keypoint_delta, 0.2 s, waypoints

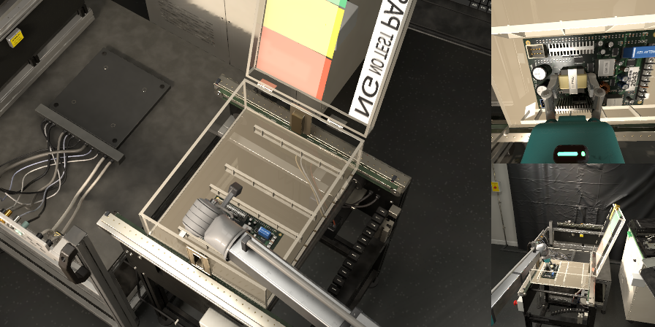R -105 1698 755, 21 92 32, 83 0 -56, 40. Camera 2530, -3 88 48, 100 3 0

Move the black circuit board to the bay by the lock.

R500501500496500502504500498
